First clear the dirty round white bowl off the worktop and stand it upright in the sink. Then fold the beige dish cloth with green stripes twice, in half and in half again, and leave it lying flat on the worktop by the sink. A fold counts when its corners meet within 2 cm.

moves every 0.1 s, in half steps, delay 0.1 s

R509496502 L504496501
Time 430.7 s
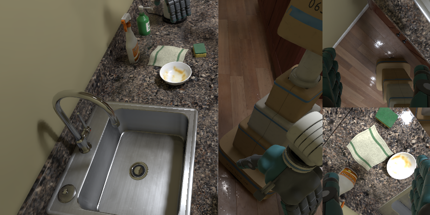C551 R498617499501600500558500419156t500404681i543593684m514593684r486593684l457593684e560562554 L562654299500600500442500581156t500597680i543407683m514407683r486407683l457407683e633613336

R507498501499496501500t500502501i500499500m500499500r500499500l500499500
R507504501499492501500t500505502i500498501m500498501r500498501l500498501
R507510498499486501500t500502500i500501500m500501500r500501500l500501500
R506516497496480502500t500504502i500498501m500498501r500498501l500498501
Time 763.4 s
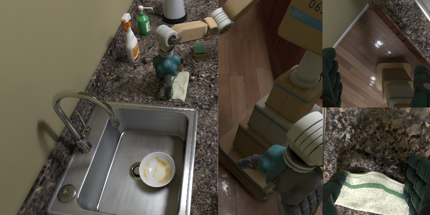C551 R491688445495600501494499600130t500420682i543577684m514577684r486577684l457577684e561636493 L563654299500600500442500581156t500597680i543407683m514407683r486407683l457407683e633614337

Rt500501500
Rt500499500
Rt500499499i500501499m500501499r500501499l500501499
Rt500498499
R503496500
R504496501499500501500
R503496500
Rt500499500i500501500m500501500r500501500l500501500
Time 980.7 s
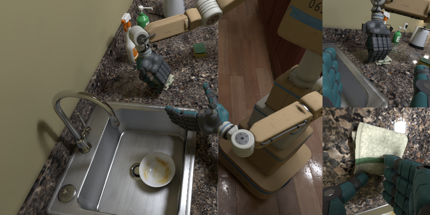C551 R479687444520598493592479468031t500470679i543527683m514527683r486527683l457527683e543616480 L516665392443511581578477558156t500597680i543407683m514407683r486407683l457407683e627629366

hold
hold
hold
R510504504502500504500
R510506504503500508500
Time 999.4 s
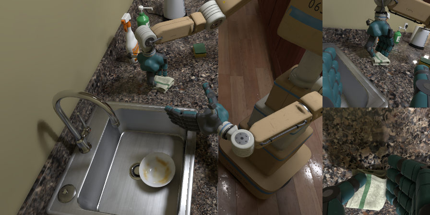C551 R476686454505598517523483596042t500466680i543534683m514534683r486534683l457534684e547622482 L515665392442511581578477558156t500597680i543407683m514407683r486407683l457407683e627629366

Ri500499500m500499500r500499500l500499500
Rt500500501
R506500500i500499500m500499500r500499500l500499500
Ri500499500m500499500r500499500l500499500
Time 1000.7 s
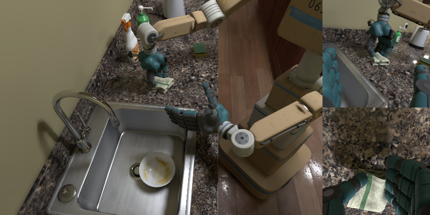C551 R476687454501600506523494597038t500468679i543532683m514532683r486532683l457532683e549624489 L516665392443511581578477558156t500597680i543407683m514407683r486407683l457407683e627629366

hold
Rt500494502
Rt500494502
Rt500493502
Rr500501500l500501500
R506504500
hold
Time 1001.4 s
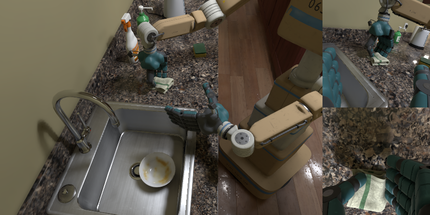C551 R476687454501600504523496597041t500465680i543532683m514532683r486532683l457532683e549624489 L516665392443511581578477558156t500597680i543407683m514407683r486407683l457407683e627629366

Rt500494501
R504506501496500502500
R506506503492500503500
R506506503493500502500
hold
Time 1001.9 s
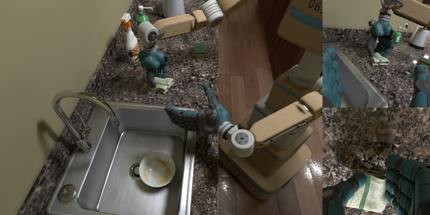C551 R476687454500600501523499597042t500464680i543532683m514532683r486532683l457532683e550625492 L516665392443511581578477558156t500597680i543407683m514407683r486407683l457407683e627629366

Rr500501501l500501501
hold
hold
hold
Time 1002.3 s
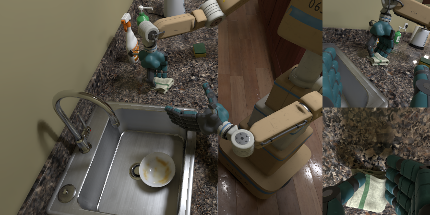C551 R476687454500600500523500597042t500464680i543532683m514532683r486532683l457532683e550625493 L516665392442511581578477558156t500597680i543407683m514407683r486407683l457407683e627629366

R504506501496500499500t500496501
R504508501491500498500t500493501i500503500m500503500r500505501l500505501
R504508498494502497500
R504508496499506499500t500493501i500503500m500503500r500506501l500506501
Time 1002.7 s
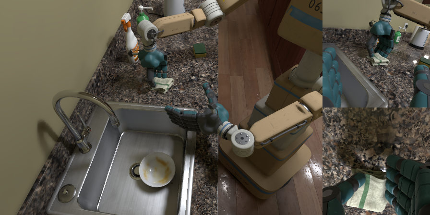C551 R476687454502600496523503597044t500463681i543533683m514533683r486533683l457533683e549625494 L516665392442511581578477558156t500597680i543407683m514407683r486407683l457407683e627629366

R504506493500506500500t500490501i500505500m500505500r500509501l500509501
R504506493t500490500r500509500l500509500
Rt500490500r500508500l500508500
R506506500501502501500r500507500l500507500
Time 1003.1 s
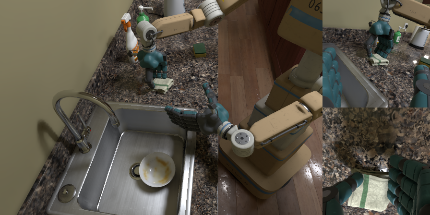C551 R475687453502600496526503597057t500456681i543538683m514538683r486538683l457538683e549624492 L515665392442511581578477558156t500597680i543407683m514407683r486407683l457407683e627629366

hold
R507506501499502501500t500500499r500502500l500501500
Rt500503500r500500501
Rr500499500l500499500
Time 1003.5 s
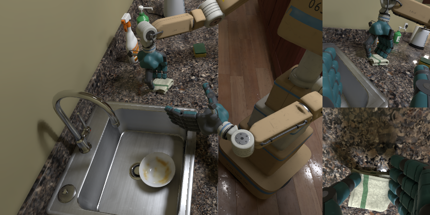C551 R475687453502600497527503596059t500454680i543539683m514539683r486539683l457539683e549624492 L515665392442511581578477558156t500597680i543407683m514407683r486407683l457407683e627629366

hold
hold
hold
R506506500500500500500
R504506498501500499500t500501500
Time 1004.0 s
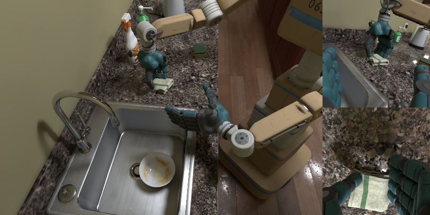C551 R475687453502600497527502596057t500456680i543538683m514538683r486538683l457538683e549624492 L516665392443511581578477558156t500597680i543407683m514407683r486407683l457407683e627629366

R506506497503498500500t500501500i500501500m500501500r500501500l500501500
R505506494t500499500i500503500m500503500r500503500l500503500
R504506493500498500500t500495500i500507500m500507500r500507500l500507500
R503508494500498500500t500494500r500507500l500507500
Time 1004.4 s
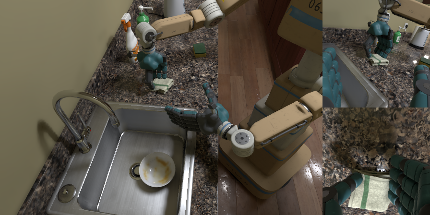C551 R475688452503600499526500597058t500457680i543540683m514540683r486540683l457540683e548623490 L516665392442511581578477558156t500597680i543407683m514407683r486407683l457407683e627629366

Rt500493500r500506500l500506500
R506506500t500493500r500505500l500505500
hold
Rt500495501r500504501l500504501
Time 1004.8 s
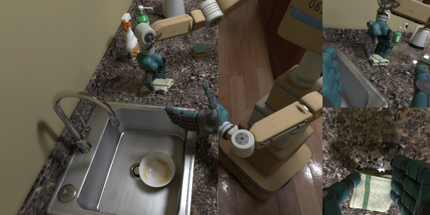C551 R474688451503600499525500597068t500451680i543545683m514545683r486545683l457545683e548623488 L515665391442511581578477558156t500597680i543407683m514407683r486407683l457407683e627629366

Rr500504501
Rl500504501
Rt500498500i500501500m500501500r500504501l500504501
R507500504r500504501l500504501
R507494504i500502500m500502500r500505501l500505501
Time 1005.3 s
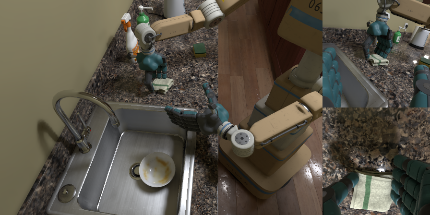C551 R475688451503600500525499597072t500448681i543546683m514546683r486546683l457546683e548623488 L515665392442511581578477558156t500597680i543407683m514407683r486407683l457407683e627629366

R507486504i500501500m500501500r500505501l500505501 L507494501
R507478504t500501500r500505501l500505501
R507474504497504503500r500502500l500502500
R506474503496510504500r500499500l500499500
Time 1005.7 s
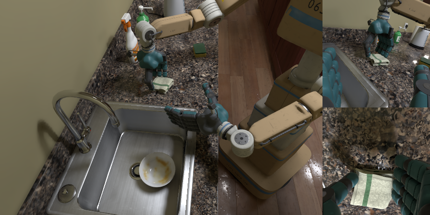C551 R475685452503600499525500597075t500448681i543548684m514548684r486548684l457548684e548623490 L515665392443511581578477558156t500597680i543407683m514407683r486407683l457407683e627629366

R509474508493512505500
R516476515493514505500
R521480522493516505500
R525482523493516505500
